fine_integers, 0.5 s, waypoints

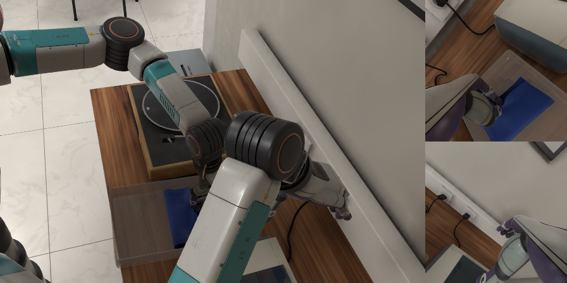R 573 -277 332, 0 0 -100, 100 0 0, 93, tips 15 -10 122, 21 103 119, 4 105 123, -13 105 119, -28 101 98. L 477 -37 37, -55 8 -83, -82 14 55, 0, tips 16 -45 119, 21 -58 122, 4 -56 122, -12 -54 120, -28 -56 107. Camera 288 -572 865, 26 64 -72, 95 -30 7
57282,-27680,33174,-22211,-22214,13,9310,1482,-971,12204,2128,10338,11906,393,10506,12291,-1256,10535,11947,-2837,10149,9843,47731,-3736,3678,17362,-20570,-6114,0,1576,-4523,11900,2117,-5817,12184,425,-5604,12180,-1228,-5355,11969,-2793,-5554,10731

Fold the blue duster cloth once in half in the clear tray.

57272,-27659,33175,-22206,-22214,11,9310,1481,-970,12204,2128,10337,11907,393,10506,12291,-1256,10535,11947,-2837,10149,9843,47987,-3758,3133,17069,-20501,-6477,0,1787,-5914,11186,2065,-4669,11798,443,-5280,12047,-1231,-5409,11971,-2784,-5582,10750
